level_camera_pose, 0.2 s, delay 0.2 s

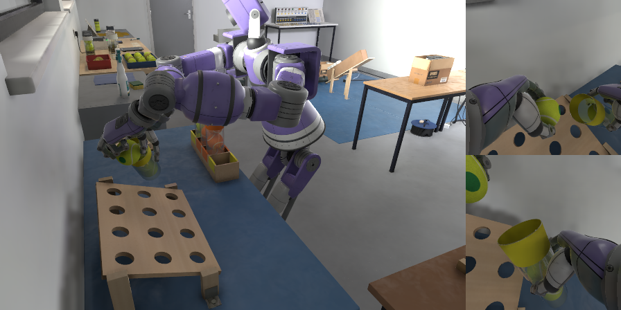R -281 479 891, 1 99 -16, -100 0 -5, 67, tips 14 6 125, 23 88 126, 6 88 126, -10 43 56. L -265 371 727, -4 92 38, 99 -2 15, 57, tips 15 -11 124, 24 -83 125, 6 -83 125, -10 -43 56. Base. Camera 668, 0 46 89, 100 0 0
R430620473501599484400500495067t500500500i500500500m500500500r500500500 L434593432496592538599498515057t500500500i500500500m500500500r500500500 B500500500

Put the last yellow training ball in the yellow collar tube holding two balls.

R430620473501599484400500495053t502534495i499483499m501484497 L432596448497588547600500507042t501487499i500507500m500506499r500500499
